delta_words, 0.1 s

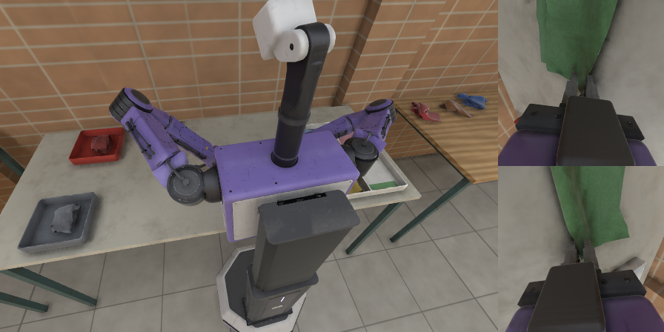R 188 844 766, -10 88 46, -18 -47 86, 14. L -131 843 700, -10 88 46, 18 47 -86, 16. Base. Camera 1667, 2 76 65, 100 -3 0

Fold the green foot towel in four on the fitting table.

R open 3 L right 0 tipaway 0 open 1 B500500500
